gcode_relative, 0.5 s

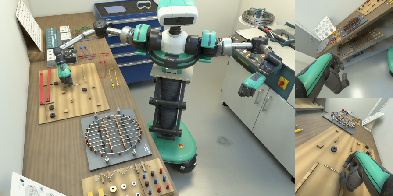R 273 -627 34, -8 15 -99, 85 53 1, 4, tips 18 33 106, 18 61 108, 6 43 74, -10 40 66, -21 39 59. L 370 420 195, 1 0 -100, -68 73 -1, 5, tips 18 -32 106, 18 -61 108, 6 -44 74, -10 -41 66, -22 -39 59. Base. Camera 1446 130 965, -76 -16 -63, -22 98 1

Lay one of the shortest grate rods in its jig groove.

T1 G91 G1 X-3.5 Y-1.3 Z-16.8 A1.7 B0.6 C-0.1 S3.5
T2 G91 G1 X0.0 Y0.0 Z0.0 A0.0 B0.0 C0.0 S5.5
